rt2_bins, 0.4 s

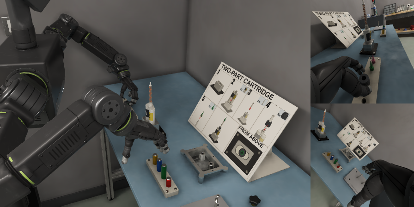R 371 -342 284, 0 0 -100, 91 42 0, 81, tips 13 -10 103, 18 89 104, 3 90 105, -11 90 102, -24 88 86. L 350 349 40, -27 -38 -88, -82 57 0, 38, tips 13 -15 104, 20 -65 105, 6 -65 105, -8 -33 55, -18 -33 50. Camera 329 -943 772, 11 86 -50, 99 -12 0

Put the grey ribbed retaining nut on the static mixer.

0 128 128 128 128 128 128 0 128 128 128 128 128 128 128 128 128 128 128 128 128 128 128 128 128 128 128 128 128 157 128 126 128 128 131 128 128 131 128 128 128 128 128 128 128
